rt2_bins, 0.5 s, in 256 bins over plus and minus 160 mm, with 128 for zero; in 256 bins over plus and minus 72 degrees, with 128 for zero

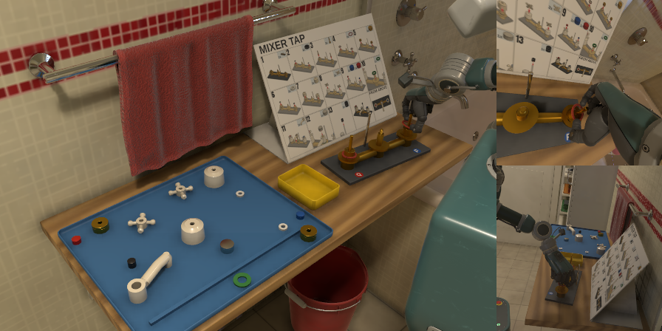R 345 -642 64, 6 3 -100, 64 -77 1, 18, tips 17 24 107, 17 68 107, 6 45 64, -10 42 57, -21 41 52. Base. Camera 49 486 698, 48 -67 -57, -81 -58 1

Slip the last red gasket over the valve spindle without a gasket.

0 128 129 124 128 128 128 247 128 128 128 128 128 128 128 128 128 128 128 128 128 128 128 128 128 128
